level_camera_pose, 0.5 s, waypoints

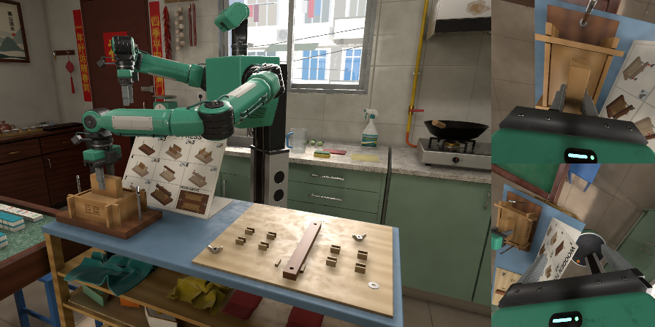R -466 105 1288, -1 100 0, -21 -1 98, 110. L -451 346 981, 0 100 0, 40 0 92, 28. Base. Camera 476, 0 27 96, 100 0 0
R384526572499600500479499598110 L387586495500600500540500592028 B500500500

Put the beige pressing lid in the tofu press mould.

R383526572 L387597495500600500540500592000
